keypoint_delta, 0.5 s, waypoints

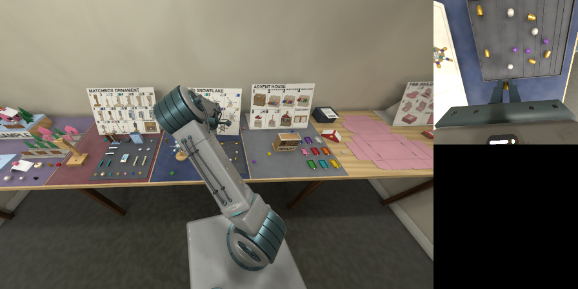R -26 625 577, -1 100 0, 3 0 -100, 12. Base. Camera 712, 0 75 66, 100 0 0

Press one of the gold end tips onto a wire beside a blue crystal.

R401484462502500496502500504 B500500500
